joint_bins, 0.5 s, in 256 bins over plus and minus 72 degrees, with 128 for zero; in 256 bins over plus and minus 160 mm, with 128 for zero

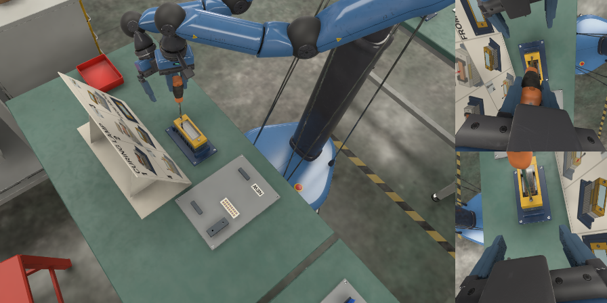R joints 26 21 67 32 -103 -112, 511 -294 953, 0 57 -82, 100 0 0, 92. L joints -44 45 55 -1 -99 -70, 519 -201 1076, 2 0 -100, -92 40 -2, 31. Torso joints 845. Base. Camera 844 347 1824, -35 -34 -88, -76 65 5

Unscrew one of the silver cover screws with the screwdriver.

128 128 128 128 128 128 249 128 128 128 128 128 182 1 128 128 128 128
